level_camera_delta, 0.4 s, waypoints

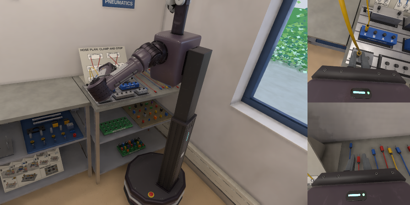R -89 711 1807, -47 58 67, 81 0 58, 22. L -272 669 1212, -41 82 40, 70 0 71, 13. Base. Camera 1612, 7 51 86, 99 -14 0

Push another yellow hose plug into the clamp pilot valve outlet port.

R494510504500500501500 L501500500500500500487 B500500500
